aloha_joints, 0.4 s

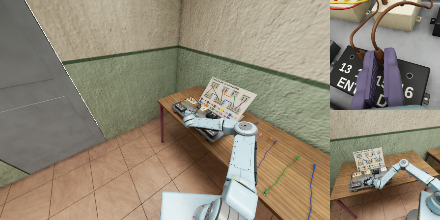R joints 35 85 70 99 49 -99 139, 752 -35 102, 85 -42 -31, -44 -90 0, 9. Torso joints 581. Base. Camera 25 190 738, 76 5 -65, 6 -100 0
[0.617, 1.486, 1.222, 1.723, 0.848, -1.724, 2.429, 0.13, 0.581, 0.000, 0.000, 0.000]

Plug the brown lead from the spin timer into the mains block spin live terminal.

[0.616, 1.481, 1.216, 1.723, 0.852, -1.720, 2.432, 0.00, 0.579, 0.000, 0.000, 0.000]
